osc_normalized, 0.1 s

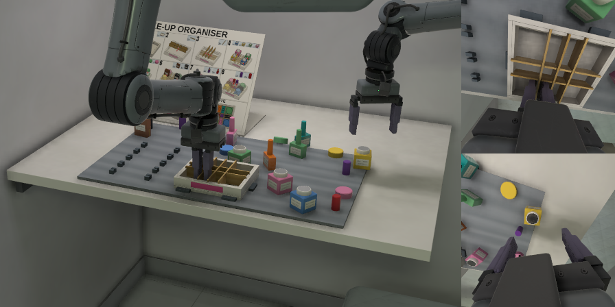R 258 -296 126, 0 0 -100, 0 -100 0, 94. L 204 137 43, 0 0 -100, -46 -89 0, 14. Base. Camera -1319 312 767, 90 -14 -40, -14 -99 3

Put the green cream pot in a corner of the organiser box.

[0.000, 0.000, 0.000, 0.000, 0.000, 0.000, -1.00, 0.000, -0.002, 0.054, -0.001, 0.000, -0.014, 0.69, 0.000, 0.000, 0.000]
